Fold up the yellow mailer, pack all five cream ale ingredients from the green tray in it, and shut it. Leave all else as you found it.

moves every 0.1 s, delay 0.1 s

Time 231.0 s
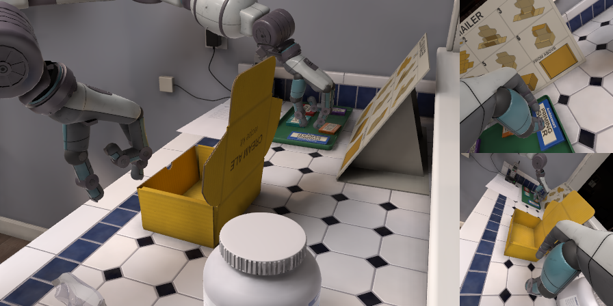C524 R459578401506600506571492570031t521522654i522593654m509554593e336546340 L554603529499600500407499538005t521460653i524424655m509446593e443522609

L500501500
hold
L500502500
L500501501
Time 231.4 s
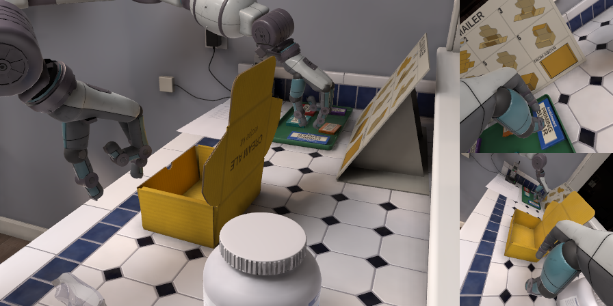C524 R459578400506600506571492570031t521522654i522593654m509554593e336546340 L554604529500600500407499538005t521460653i524424655m509446593e443522609

hold
hold
hold
L500504500
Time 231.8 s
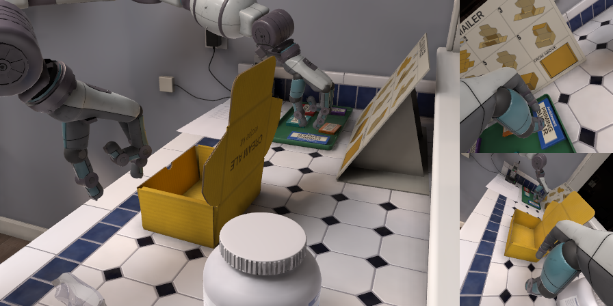C524 R459578401506600506571492570031t521522654i522593654m509554593e336546340 L554604530500600500407500538005t521460653i524424655m509446593e442522609

L500508501
L501510502500501500500
L501509502
L500507501
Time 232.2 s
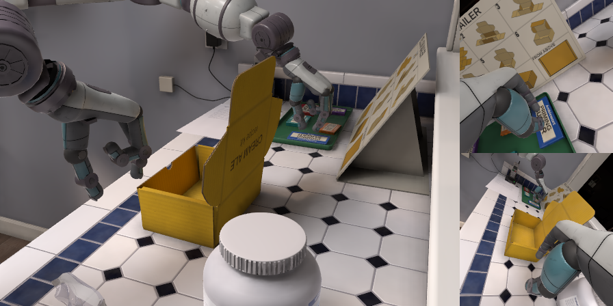C524 R459578400506600506571492570031t521522654i522593654m509554593e336546340 L554607530500600500408499539005t521460653i524424655m509446593e443524608

L500507500
L500506499
L499506500
L498503504
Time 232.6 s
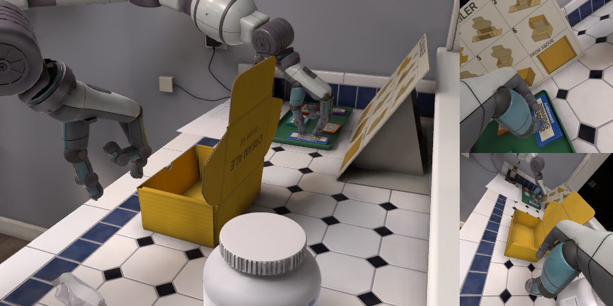C524 R459578400506600506571492570031t521522654i522593654m509554593e336546340 L554610530499600500408499539005t521460653i524424655m509446593e443525608

L496502509e495497507
L495502511
L495502512500500500500
L495502511
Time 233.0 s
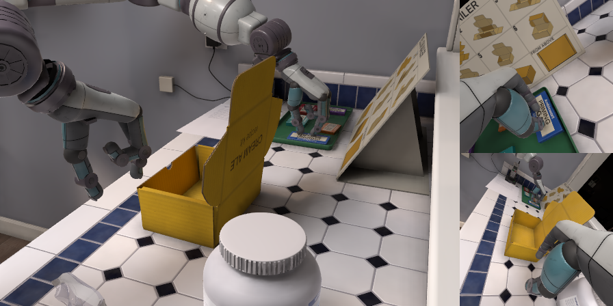C524 R459578400506600506571491570031t521522654i522593654m509554593e336545340 L553610533500600500408500539005t521460653i524424655m509446593e441524611

L496501510
L498495507
L499489503
L500484500
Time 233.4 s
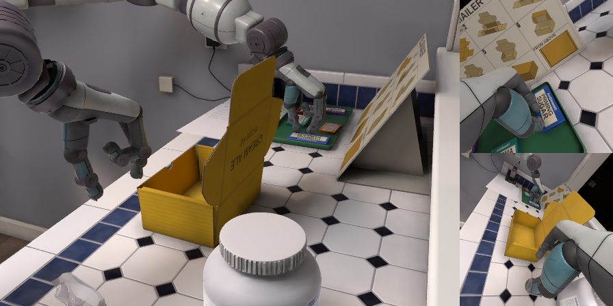C524 R459578401506600506571492570031t521522654i522593654m509554593e336546340 L551609537500600500408500539005t521460653i524424655m509446593e439524614

L500485499
L500491500
L500497500
L500500500
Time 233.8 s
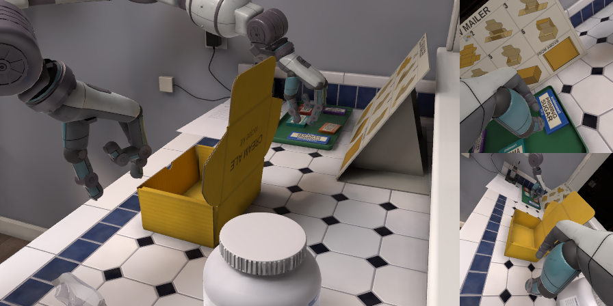C524 R459578400506600506571492570031t521522654i522593654m509554593e336545340 L551604537500600500408500539005t521460653i524424655m509446593e439523615

hold
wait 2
L500499500
L500499500
hold
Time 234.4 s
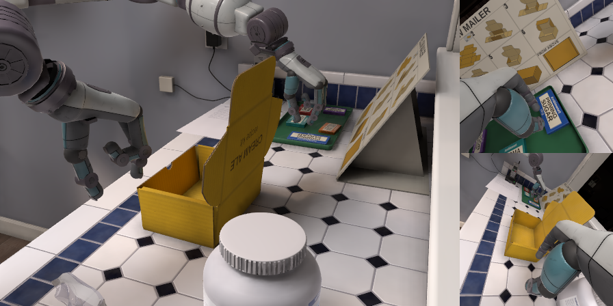C524 R459578400506600506571492570031t521522654i522593654m509554593e336545340 L551603537500600500408500539005t521460653i524424655m509446593e439523615

hold
L505500486
L509500474500499500500e514497480
L507501478
hold
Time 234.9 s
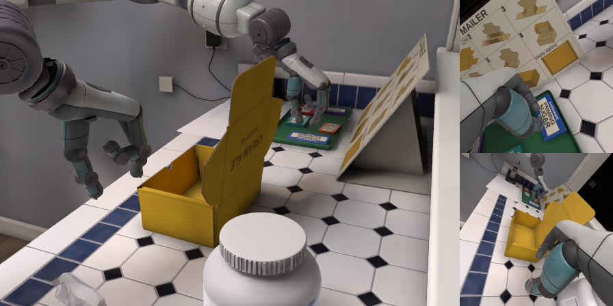C524 R459578400506600506571492570031t521522654i522593654m509554593e336546340 L554604529500600500408500538005t521460653i524424655m509446593e442522609

L500500500
hold
hold
L500500500
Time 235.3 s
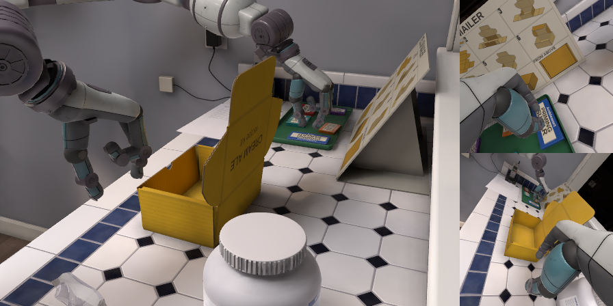C524 R459578401506600506571492570031t521522654i522593654m509554593e336546340 L554603530500600500407500538005t521460653i524424655m509446593e442522609

L501502500
L501506501
L500509502500501500500
L500510503
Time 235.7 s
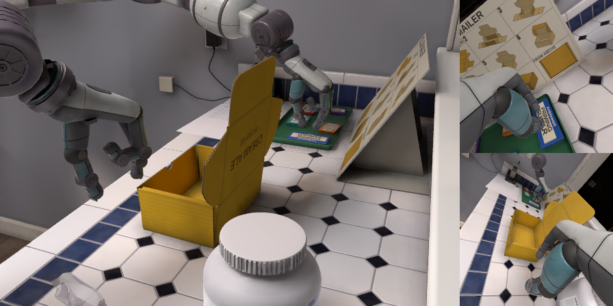C524 R459578400506600506571492570031t521522654i522593654m509554593e336546340 L554605530500600500408500538005t521460653i524424655m509446593e442523609

L501509502
L501507501
L500506500
L500506500
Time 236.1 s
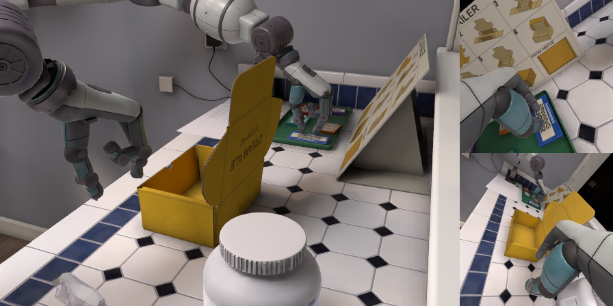C524 R459578400506600506571492570031t521522654i522593654m509554593e336546340 L554609530500600500408500539005t521460653i524424655m509446593e443524609

L499505502
L498502506
L496501510
L495501511
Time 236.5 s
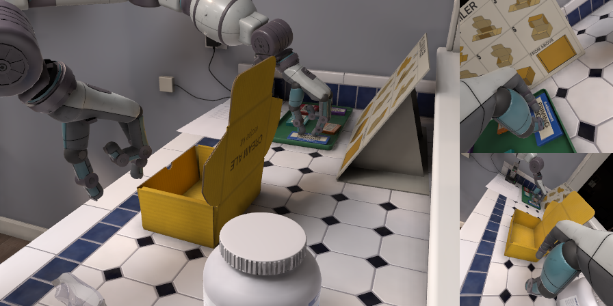C524 R459578400506600506571492570031t521522654i522593654m509554593e336546340 L553610532500600500408500539005t521460653i524424655m509446593e442525610

L495501511
L496501510
L497498508
L499491504e498494503
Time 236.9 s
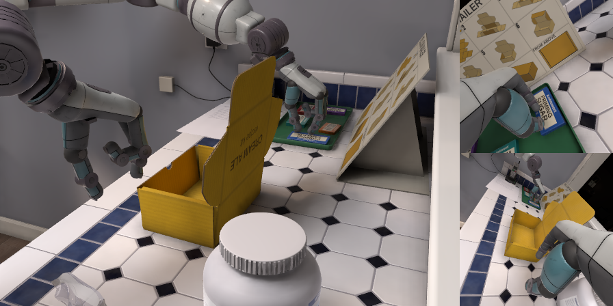C524 R459578401506600506571491570031t521522654i522593654m509554593e336546340 L552610536500600500408500539005t521460653i524424655m509446593e439525614

L500485500
L500483499
L499488500
L500494500
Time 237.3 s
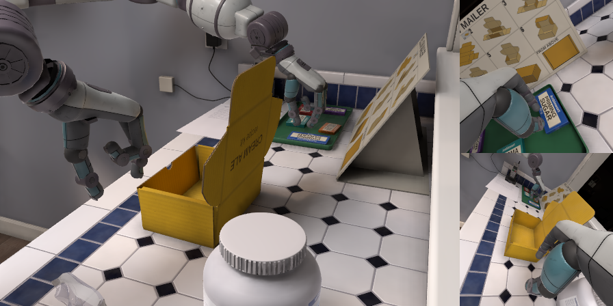C524 R459578400506600506571492570031t521522654i522593654m509554593e336546340 L551604537500600500408500539005t521460653i524424655m509446593e439523615

hold
hold
hold
L504500486
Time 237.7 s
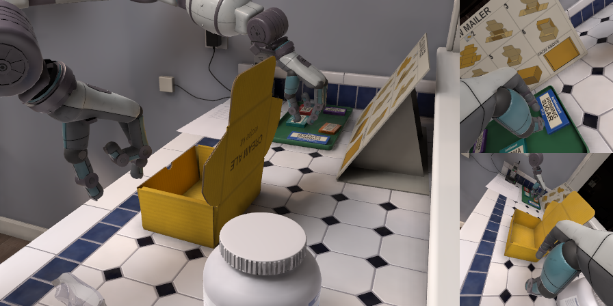C524 R459578401506600506571492570031t521522654i522593654m509554593e336546340 L551603537500600500408500539005t521460653i524424655m509446593e439522615

L508500474
L506501478
L503501492
hold
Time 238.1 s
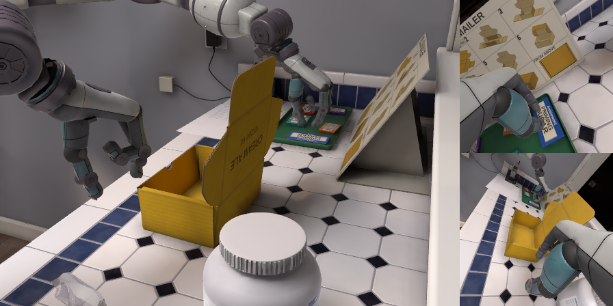C524 R459578400506600506571492570031t521522654i522593654m509554593e336546340 L554604529500600500408500539005t521460653i524424655m509446593e442523609

hold
hold
hold
L500504500
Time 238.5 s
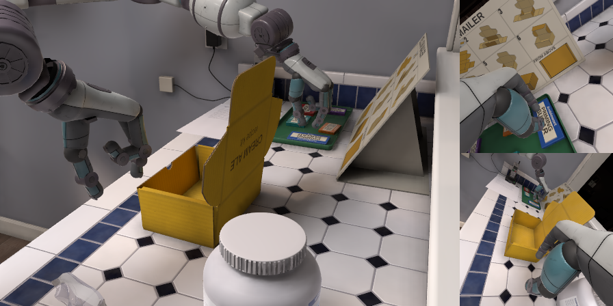C524 R459578401506600506571492570031t521522654i522593654m509554593e336546340 L553603530500600500408500539005t521460653i524424655m509446593e442523609

L501508501
L501510503
L501509502
L501507501e501499498
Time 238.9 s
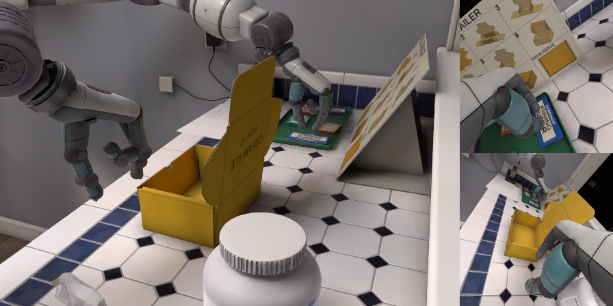C524 R459578401506600506571492570031t521522654i522593654m509554593e336546340 L554607530500600500408500539005t521460653i524424655m509446593e442524609

L500507500
L500506500
L500506501
L499503505
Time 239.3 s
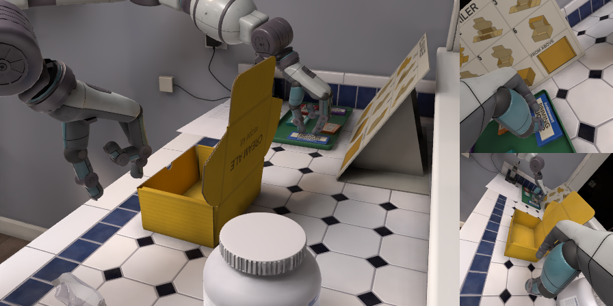C524 R459578400506600506571492570031t521522654i522593654m509554593e336546340 L554610530500600500408500539005t521460653i524424655m509446593e443524609

L497501508
L495501510
L495501511
L495501511
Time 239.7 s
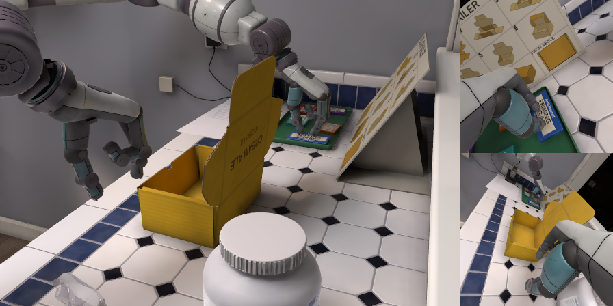C524 R459578401506600506571491570031t521522654i522593654m509554593e336546340 L552610534500600500408500539005t521460653i524424655m509446593e441524612

L496500510
L498494506
L499488502
L500484499
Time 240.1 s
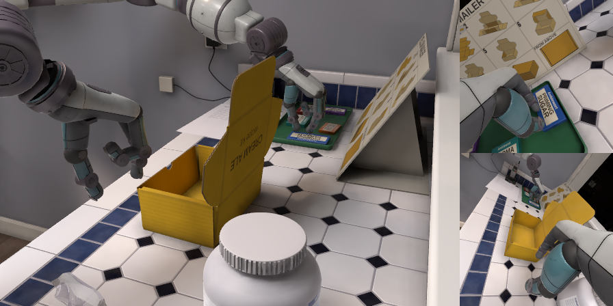C524 R459578401506600506571492570031t521522654i522593654m509554593e336546340 L551607537500600500408500539005t521460653i524424655m509446593e439524615

L500486499
L500491499
hold
hold
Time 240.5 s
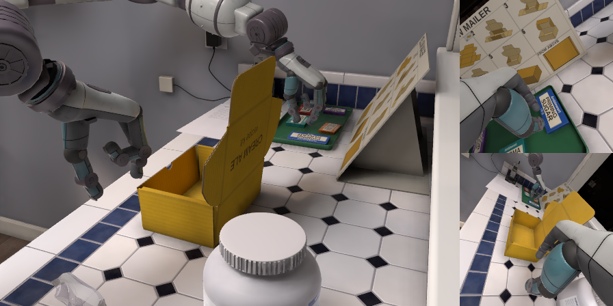C524 R459578400506600506571492570031t521522654i522593654m509554593e336546340 L551604537500600500408500539005t521460653i524424655m509446593e438523615

L501500500
hold
L502500492
L507500479e511496484
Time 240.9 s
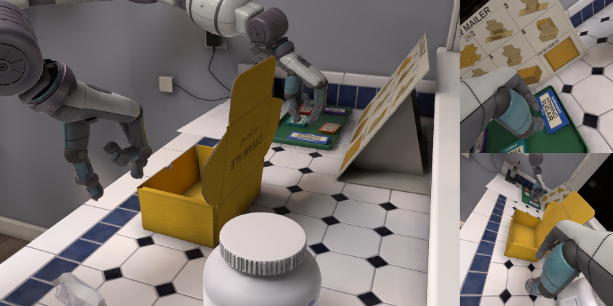C524 R459578401506600506571492570031t521522654i522593654m509554593e336546340 L552604536500600500408500539005t521460653i524424655m509446593e439523614

L508500476
L505500486
hold
hold
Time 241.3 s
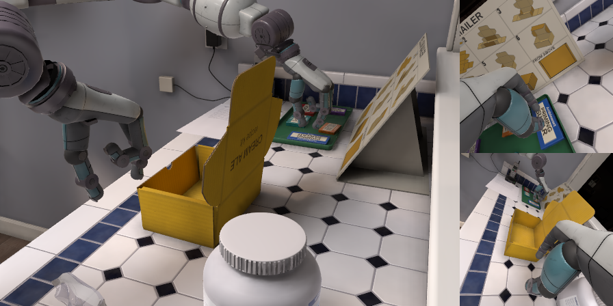C524 R460578400506600506571492570031t521522654i522593654m509554593e336546340 L554604529500600500408500539005t521460653i524424655m509446593e442522609

hold
L500500500
hold
L501501498
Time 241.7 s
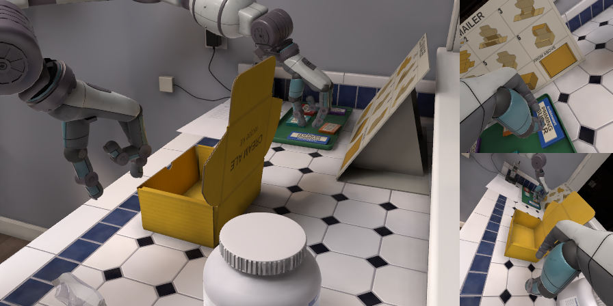C524 R459578400506600506571492570031t521522654i522593654m509554593e336546340 L554604529500600500408500539005t521460653i524424655m509446593e442522609

hold
hold
hold
L500504501
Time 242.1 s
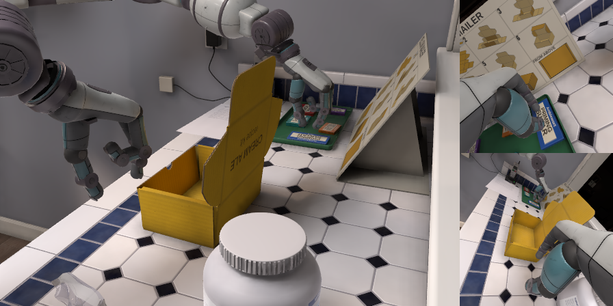C524 R459578401506600506571492570031t521522654i522593654m509554593e336546340 L554604529500600500408500539005t521460653i524424655m509446593e442522609

L500508501
L501510501
L501509501
L500508501
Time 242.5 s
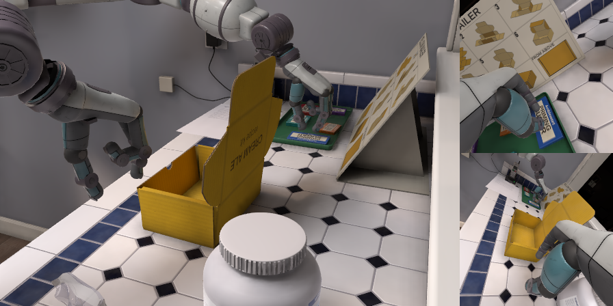C524 R459578400506600506571492570031t521522654i522593654m509554593e336546340 L554607530500600500408500539005t521460653i524424655m509446593e443524609

L500506501
L500506500
L500506500
L499504504
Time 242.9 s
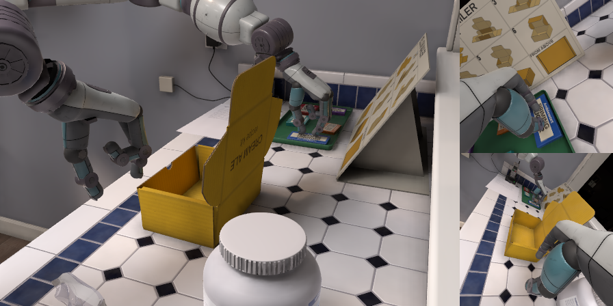C524 R459578401506600506571492570031t521522654i522593654m509554593e336546340 L554610530500600500408500539005t521460653i524424655m509446593e443525608

L497502508
L495502511
L495502512
L495502512
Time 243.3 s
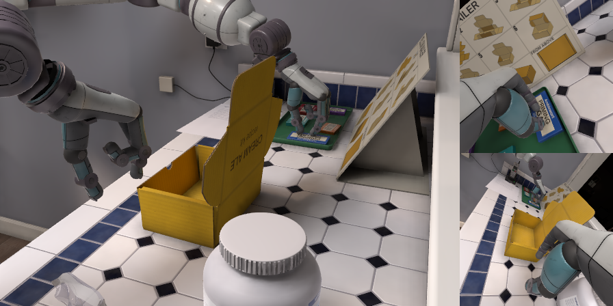C524 R459578400506600506571491570031t521522654i522593654m509554593e336546340 L553610534500600500408500539005t521460653i524424655m509446593e441525611

L496501510
L498495507
L499489503e498493503
L500484500
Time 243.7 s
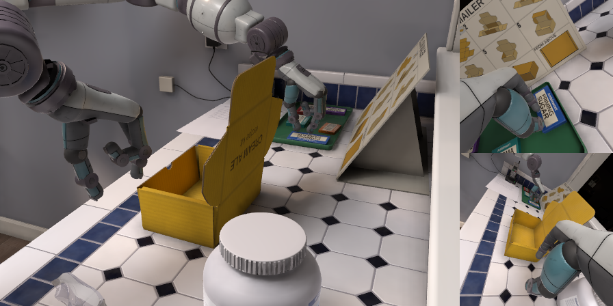C524 R459578401506600506571492570031t521522654i522593654m509554593e336546340 L552608537500600500408500539005t521460653i524424655m509446593e439524614

L499485500
L499491500
L500497500
hold
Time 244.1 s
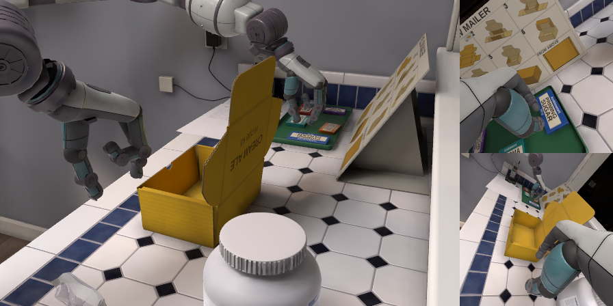C524 R459578401506600506571492570031t521522654i522593654m509554593e336546340 L551604537500600500408500539005t521460653i524424655m509446593e439522615

hold
L505500486
L508499474
L506500478
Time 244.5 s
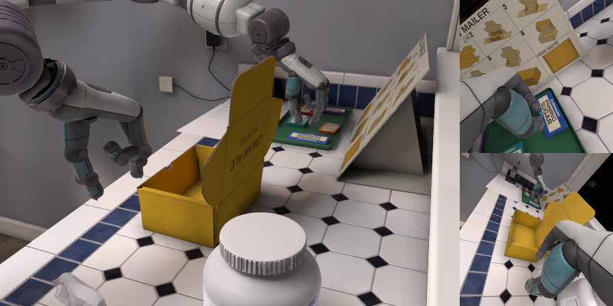C524 R459578401506600506571492570031t521522654i522593654m509554593e336546340 L553603531500600500408500539005t521460653i524424655m509446593e441523611

L503501492
hold
hold
hold
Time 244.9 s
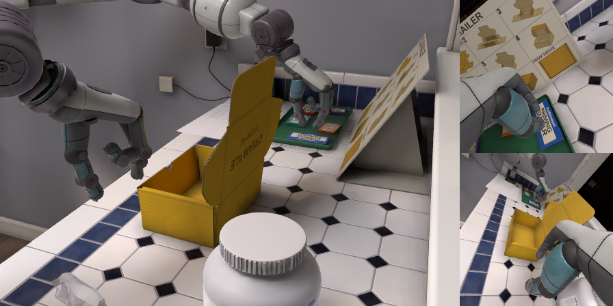C524 R459578401506600506571492570031t521522654i522593654m509554593e336546340 L554604529500600500408500539005t521460653i524424655m509446593e442523609

hold
L500504499
L500508501
L501510502
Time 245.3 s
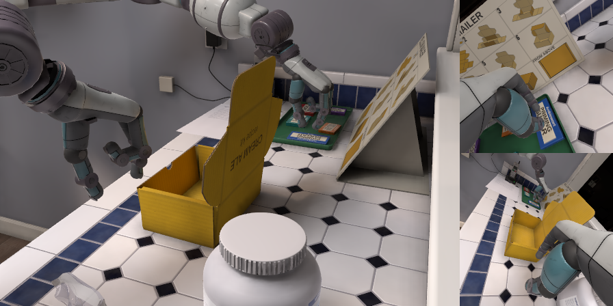C524 R459578400506600506571492570031t521522654i522593654m509554593e336546340 L554606530500600500408500539005t521460653i524424655m509446593e442523609

L501509502
L501507501
L500506501
L500506500
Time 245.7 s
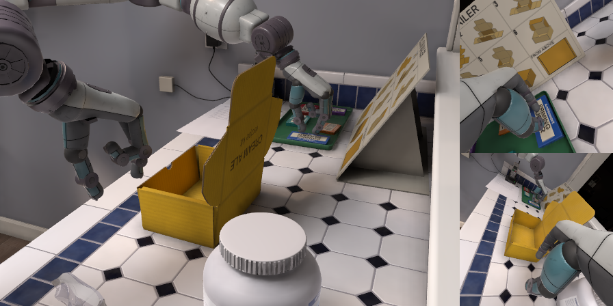C524 R459578401506600506571492570031t521522654i522593654m509554593e336546340 L554608530500600500408500539005t521460653i524424655m509446593e443525609

L500506500
L498504504e499498502
L497501508
L496501511
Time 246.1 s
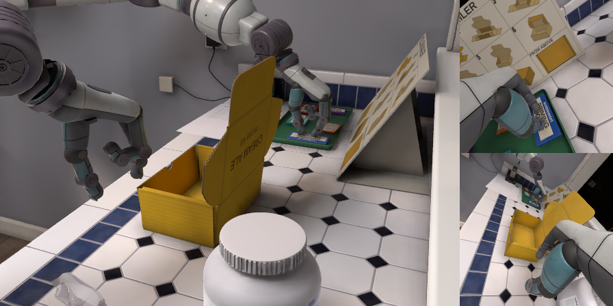C524 R459578400506600506571492570031t521522654i522593654m509554593e336546340 L553610532500600500408500539005t521460653i524424655m509446593e442524610

L496501511
L496501511
L496500510
L498495506
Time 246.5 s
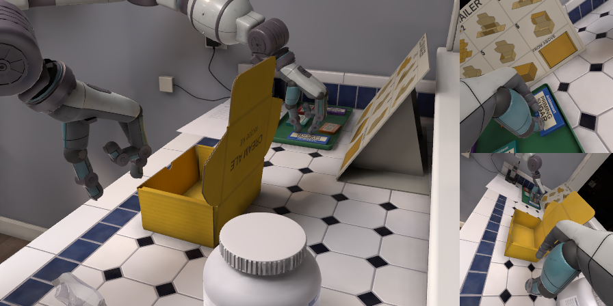C524 R459578401506600506571491570031t521522654i522593654m509554593e336546340 L552610536500600500408500539005t521460653i524424655m509446593e440524613

L499488502
L500484499
L500485500
L500491500
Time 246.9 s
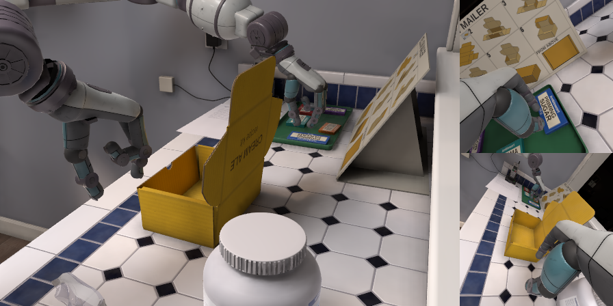C524 R459578400506600506571492570031t521522654i522593654m509554593e336546340 L551604536500600500408500539005t521460653i524424655m509446593e439523615

hold
hold
hold
L505500486
L509500474e513497480
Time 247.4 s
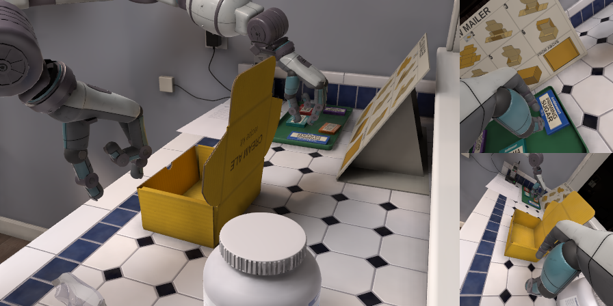C524 R459578401506600506571492570031t521522654i522593654m509554593e336546340 L552603535500600500408500539005t521460653i524424655m509446593e440523613

L507500477
hold
hold
hold
